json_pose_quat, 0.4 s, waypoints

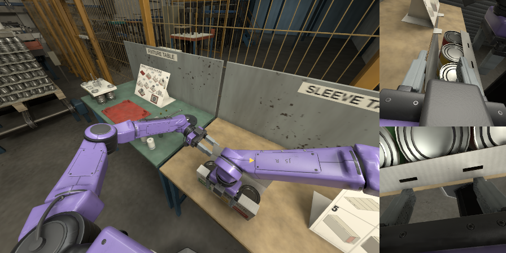R 371 4 950, 1 0 -100, -31 -95 0, 94. L 518 80 1014, -30 -93 -20, -95 30 2, 50. Base. Camera 129 33 1481, 70 29 -66, 38 -92 0
{"right": {"position": [0.371, 0.004, 0.950], "rotation": [0.001, -0.987, 0.158, -0.007], "gripper": 0.094}, "left": {"position": [0.518, 0.080, 1.014], "rotation": [0.514, 0.464, -0.622, 0.365], "gripper": 0.050}, "base": [0.000, 0.000, 0.000]}

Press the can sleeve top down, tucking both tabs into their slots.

{"right": {"position": [0.377, 0.002, 0.952], "rotation": [0.000, -0.988, 0.157, -0.009]}, "left": {"position": [0.474, 0.088, 1.018], "rotation": [0.413, 0.525, -0.693, 0.271]}}
